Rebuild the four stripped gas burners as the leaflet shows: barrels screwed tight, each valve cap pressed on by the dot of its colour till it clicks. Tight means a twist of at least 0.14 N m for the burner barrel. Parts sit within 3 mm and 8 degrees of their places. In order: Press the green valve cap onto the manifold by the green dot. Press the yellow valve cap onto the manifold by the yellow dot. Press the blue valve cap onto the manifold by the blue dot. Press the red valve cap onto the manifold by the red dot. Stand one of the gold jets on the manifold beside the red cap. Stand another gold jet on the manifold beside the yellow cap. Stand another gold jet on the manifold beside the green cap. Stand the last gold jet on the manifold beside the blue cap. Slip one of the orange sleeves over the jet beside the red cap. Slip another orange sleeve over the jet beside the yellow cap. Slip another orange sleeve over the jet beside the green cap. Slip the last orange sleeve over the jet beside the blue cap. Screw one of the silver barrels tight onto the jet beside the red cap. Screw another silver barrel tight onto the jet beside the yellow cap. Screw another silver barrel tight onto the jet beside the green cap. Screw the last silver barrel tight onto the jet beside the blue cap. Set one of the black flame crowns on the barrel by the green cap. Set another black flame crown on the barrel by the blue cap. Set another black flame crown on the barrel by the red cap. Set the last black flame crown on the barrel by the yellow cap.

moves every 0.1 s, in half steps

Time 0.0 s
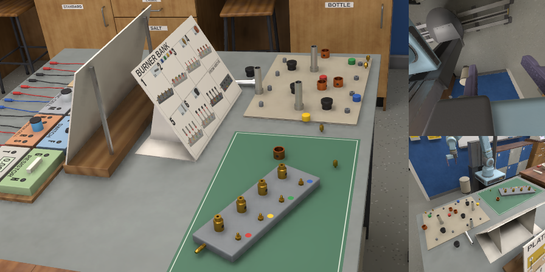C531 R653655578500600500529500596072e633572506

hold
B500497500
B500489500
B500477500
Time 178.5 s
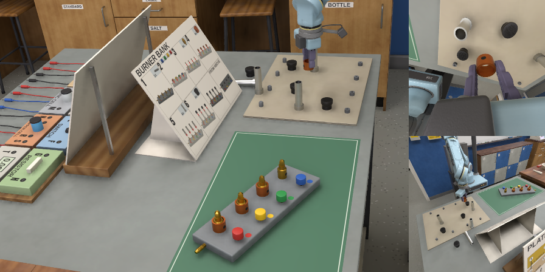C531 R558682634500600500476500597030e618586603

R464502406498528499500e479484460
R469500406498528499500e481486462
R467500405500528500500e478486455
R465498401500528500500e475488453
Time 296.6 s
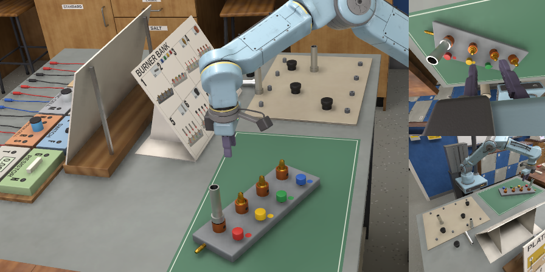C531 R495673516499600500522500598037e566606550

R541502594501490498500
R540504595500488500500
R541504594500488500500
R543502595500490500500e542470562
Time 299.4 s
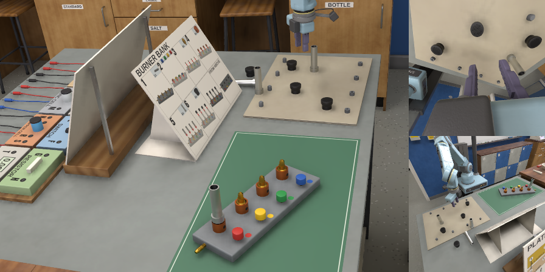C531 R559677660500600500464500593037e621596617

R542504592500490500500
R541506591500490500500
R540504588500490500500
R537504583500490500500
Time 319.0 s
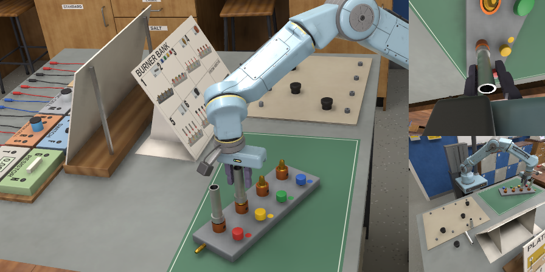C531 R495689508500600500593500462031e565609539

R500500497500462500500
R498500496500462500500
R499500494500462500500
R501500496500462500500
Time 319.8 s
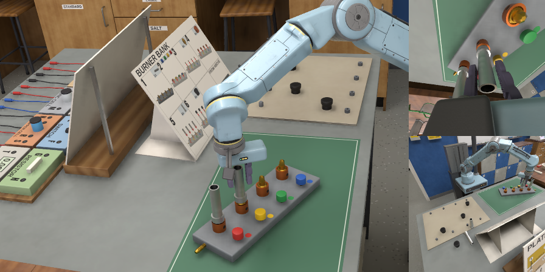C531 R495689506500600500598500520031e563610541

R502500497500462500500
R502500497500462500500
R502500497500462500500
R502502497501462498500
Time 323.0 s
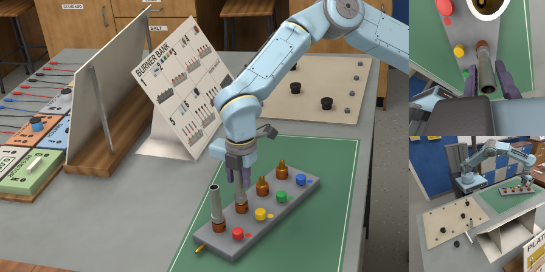C531 R502690506500600500417500555031e561613555

R502500504500462500500
R503500507500462500500
R502500504500462500500
R500500503500462500500
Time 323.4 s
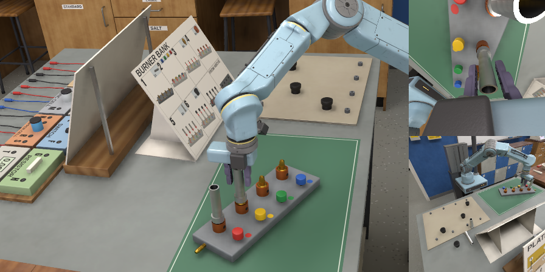C531 R502690507500600500404500529031e561613557

R501500506500462500500
R501500506500462500500
R499500504500464500500e496508512
R499500504500462500500
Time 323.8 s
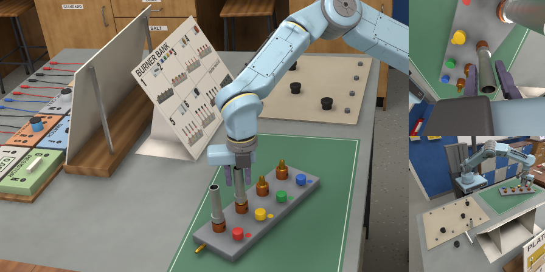C531 R502690508500600500400500500031e561614558

R498500506500462500500
R499500504500462500500
R499500504500462500500
R497500505500462500500
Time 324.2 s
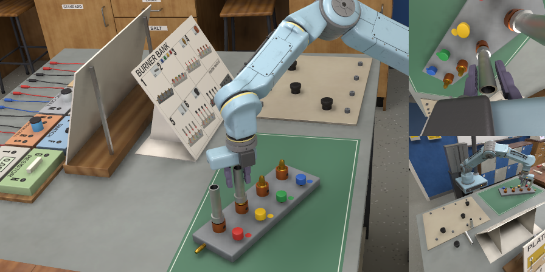C531 R502690509500600500404500471031e560615560

R495500504500462500500
R495500504500464500500
R494500501500466500500
R497500500500478500500
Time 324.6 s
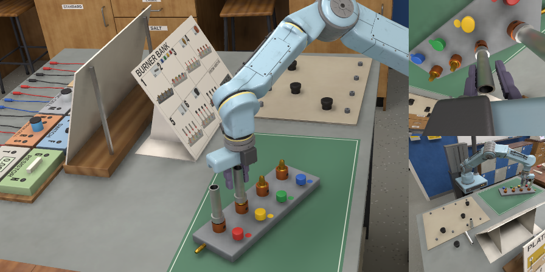C531 R501690509500600500415500447031e560616561

hold
hold
R498500499500500500481
hold
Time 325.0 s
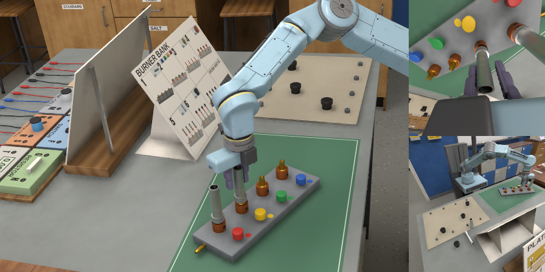C531 R501690509500600500416500445030e560616561

R500500500
hold
hold
hold
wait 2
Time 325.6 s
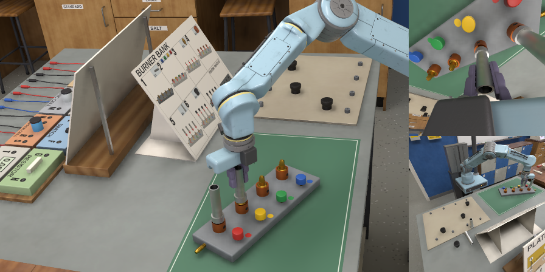C531 R500690509500600500416500445021e560616561

R501500498500518500500
R504500498500534500500e502500501
R502500497500538500500
R502500497500538500500
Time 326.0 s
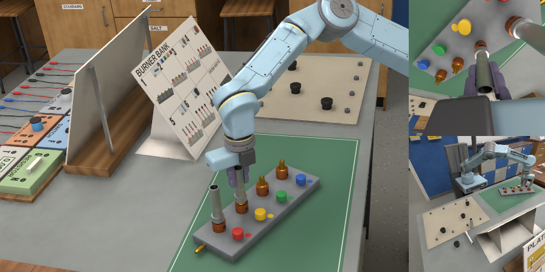C531 R501690509500600500408500460021e560616560

R502500497500540500500
R502500497500540500500
R501500496500538500500
R501500496500538500500
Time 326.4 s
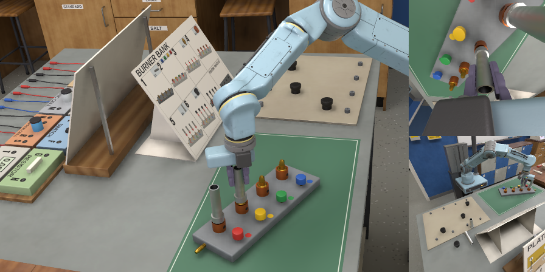C531 R501690508500600500400500492021e560615559

R501500496500538500500
R501500496500538500500
R501500496500540500500e498500499
R501502496500540500500e498500499
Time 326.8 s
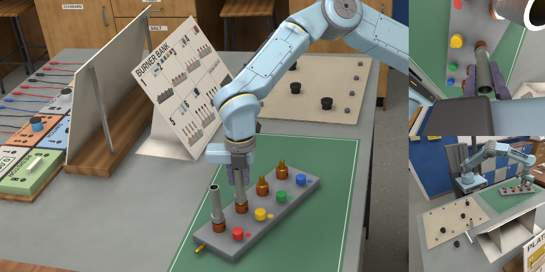C531 R501690507500600500402500522021e561614557

R501500496500538500500
R499500494500538500500
R498500496500538500500
R498500496500540500500
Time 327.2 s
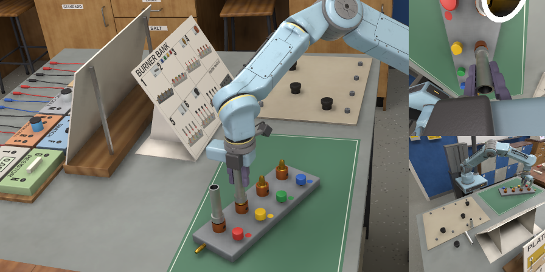C531 R501690506500600500411500546021e561613555

R498500496500538500500
R498500496500538500500
R498500496500538500500
R498500496500540500500
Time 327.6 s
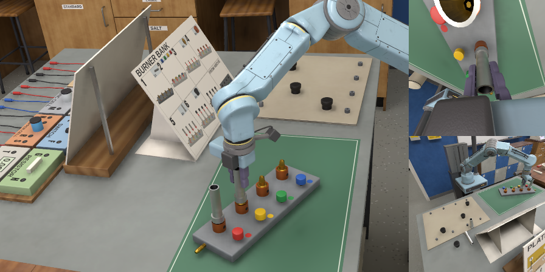C531 R500690506500600500431500573021e561613553

R497500498500540500500
R497500498500538500500
R497500498500538500500e501502498
R498500499500538500500
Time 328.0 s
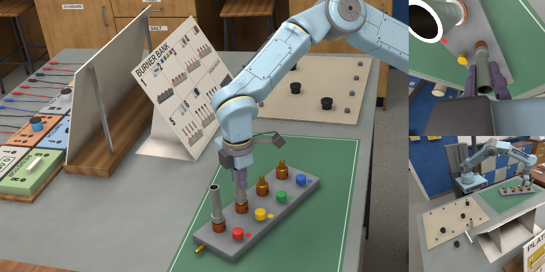C531 R500690505500600500453500588021e561612552

R497500498500538500500
R497500498500538500500
R497500498500540500500
R497500500500540500500
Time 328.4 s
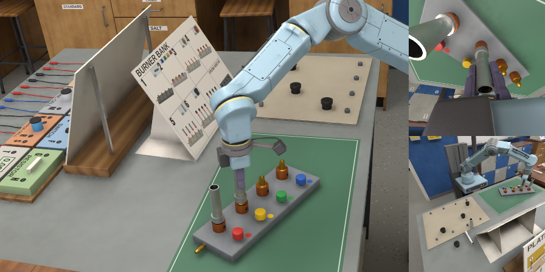C531 R499690505500600500485500599021e562612550

R497500500500538500500
R497500500500538500500
R497500500500538500500
R497500500500540500500
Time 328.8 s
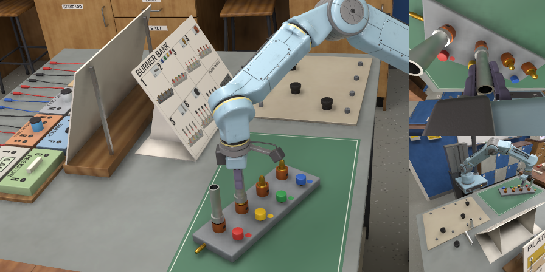C531 R498690505500600500514500599021e562612548

R497500500500540500500
R497500500500540500500e500500497
R497500500500538500500e498500499
R497500500500538500500e501498496
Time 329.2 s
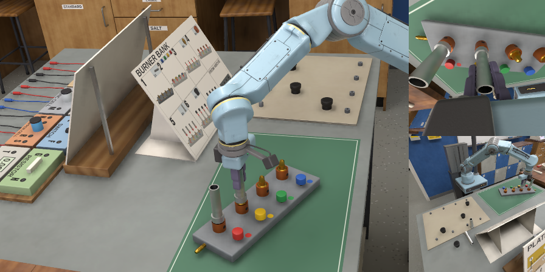C531 R498690505500600500540500592021e562611547

R499500502500538500500e503498492
R499500502500538500500e503498492
R499500502500538500500e502498494
R499500502500540500500e502498494
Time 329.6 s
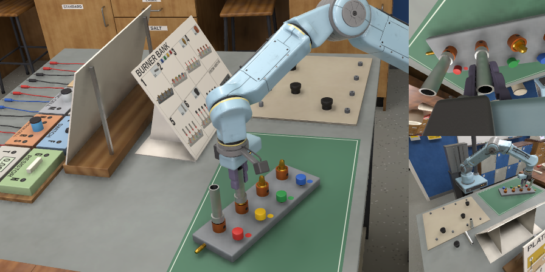C531 R497690505500600500567500574021e562611545

R499500502500540500500
R499500502500540500500
R499500502500538500500
R499500502500538500500
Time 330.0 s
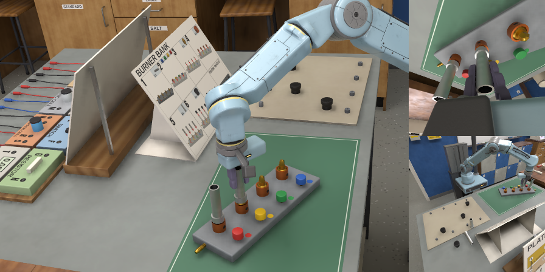C531 R496690506500600500586500551021e563611544

R498500503500538500500
R499500502500538500500
R500500503500540500500
R500500503500538500500
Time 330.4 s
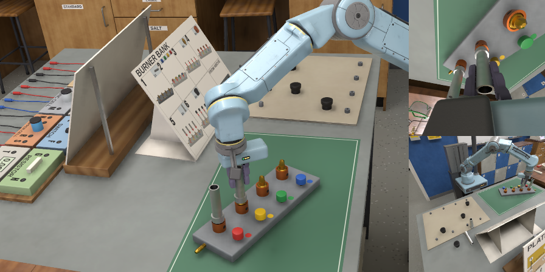C531 R496690507500600500597500523021e564610542

R500500503500538500500
R500500503500540500500
R502500504500538500500e501498498
R502500504500538500500e501498498
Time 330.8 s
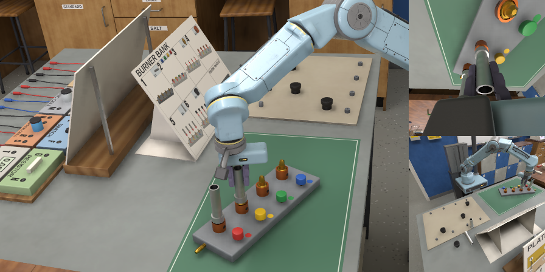C531 R496690507500600500600500497021e564609541

R502500504500540500500e503496495
R502500504500538500500e503496495
R502500504500538500500
R502500504500538500500
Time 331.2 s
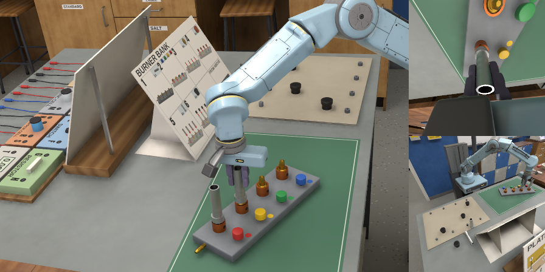C531 R496690508500600500595500468021e565609540

R503500502500538500500
R503500502500538500500
R503500502500540500500
R503500502500540500500
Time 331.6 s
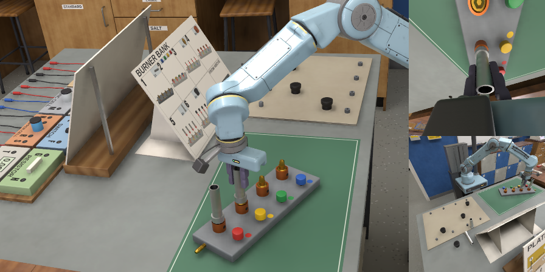C531 R496690509500600500579500439021e566608538

R503500502500538500500
R503500502500538500500
R503500502500538500500
R503500502500538500500
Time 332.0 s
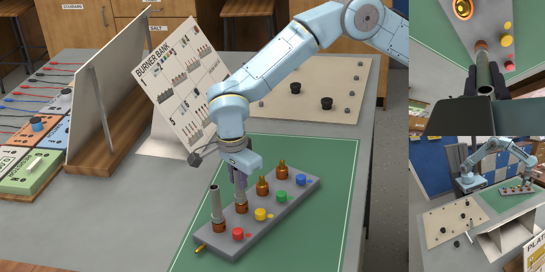C531 R497690510500600500558500418021e567607536

R504502501500538500500e502496497
R504502501500536500500
R504502501500522500500
R503502500
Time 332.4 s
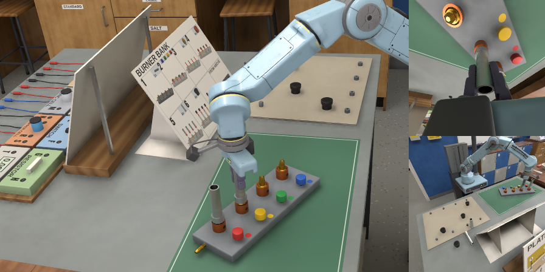C531 R497690510500600500536500407021e568606535

hold
hold
R501502498500500500514
R501502498500500500510
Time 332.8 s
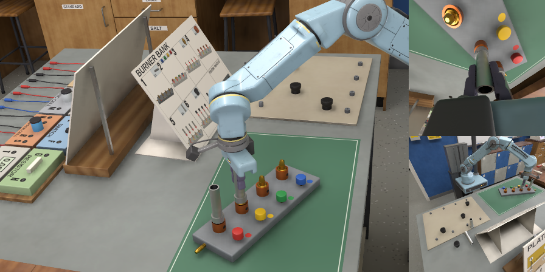C531 R497690510500600500535500406024e568606535

hold
hold
R500500500500494500500
R499500502500486500500
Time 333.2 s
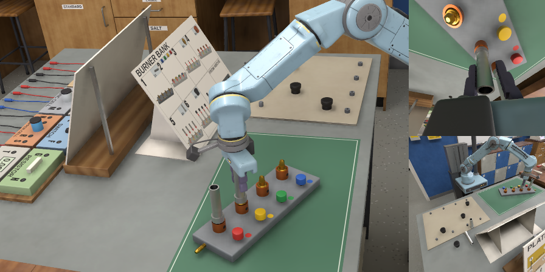C531 R497690510500600500538500407032e568606535

R496500502500476500500
R494500501500468500500
R496500499501464498500
R497500498501460498500
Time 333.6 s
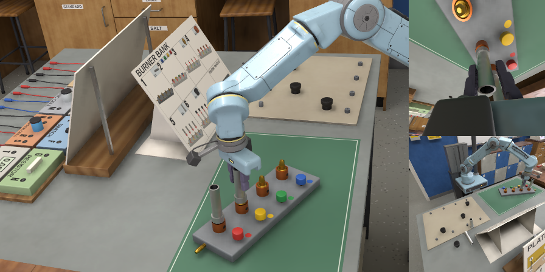C531 R496690510500600500559500419032e567607536

R495500497500460500500
R495500497500462500500
R497500498500462500500
R500500497500462500500
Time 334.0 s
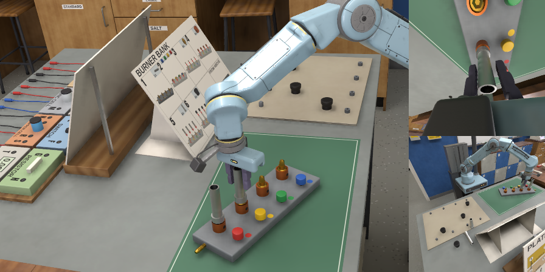C531 R496690509500600500580500440032e566608537

R500500497500462500500
R498500496500462500500
R496500495500462500500e493508513
R498500496500462500500
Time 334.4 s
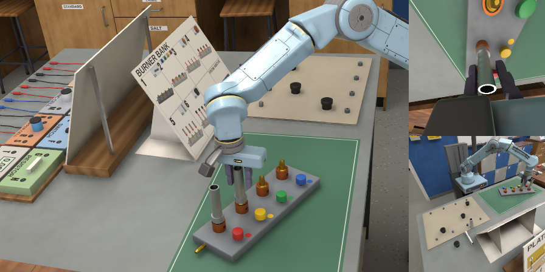C531 R495690508500600500593500463032e565609539

R498500496500462500500
R499500494500462500500
R501500496500462500500
R501498496500462500500
